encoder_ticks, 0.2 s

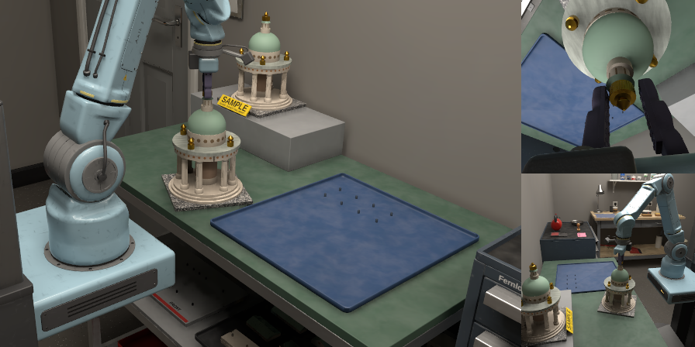R joints 2 18 30 112 -29 62 -132, 457 164 263, 1 -1 -100, 52 86 0, 27. Torso joints 529. Camera -429 -1001 729, 61 67 -42, 75 -66 5
2068,2249,2390,3318,1722,2756,551,27,529

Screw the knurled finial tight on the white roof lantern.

2063,2250,2388,3315,1722,2760,563,16,529
